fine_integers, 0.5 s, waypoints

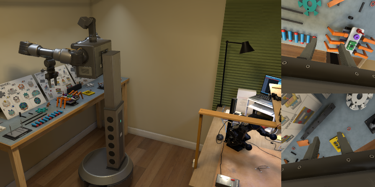R 451 -369 203, 0 0 -100, -65 -76 0, 45. L 417 119 223, 0 -1 -100, -15 -99 1, 56. Base. Camera -870 1767 900, 25 -90 -36, -96 -27 0
45101,-36872,20274,29466,-10867,30,4508,41705,11925,22264,31268,-2427,39,5612,0,0,0

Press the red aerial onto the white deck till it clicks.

45087,-37022,20218,29474,-10871,31,4508,41616,13186,22697,31327,-2426,-28,5612,-12,0,0
